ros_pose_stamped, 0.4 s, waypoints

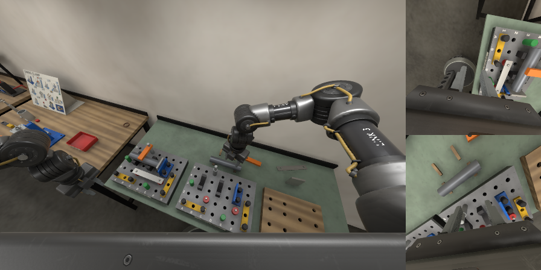R 455 -146 193, 0 0 -100, -66 -75 0, 52. L 310 450 227, 0 0 -100, 91 -42 0, 32. Base. Head 0 51. Camera 126 2 809, 63 0 -78, 0 -100 0
right_pose: {position: {x: 0.4548, y: -0.1462, z: 0.1934}, orientation: {x: -0.936, y: 0.353, z: -0.001, w: 0.000}}
right_gripper: {position: 0.0521}
left_pose: {position: {x: 0.3096, y: 0.4502, z: 0.2267}, orientation: {x: 0.842, y: 0.539, z: 0.000, w: 0.002}}
left_gripper: {position: 0.0319}
base: {forward: 0.0000, left: 0.0000, turn_left: 0.000}
head: {pan: 0.001, tilt: 0.892}

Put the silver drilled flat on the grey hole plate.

right_pose: {position: {x: 0.4730, y: -0.2943, z: 0.1660}, orientation: {x: -0.868, y: 0.496, z: -0.001, w: 0.002}}
left_pose: {position: {x: 0.3096, y: 0.4494, z: 0.2271}, orientation: {x: 0.842, y: 0.539, z: 0.001, w: 0.001}}
base: {forward: 0.0002, left: 0.0000, turn_left: 0.000}
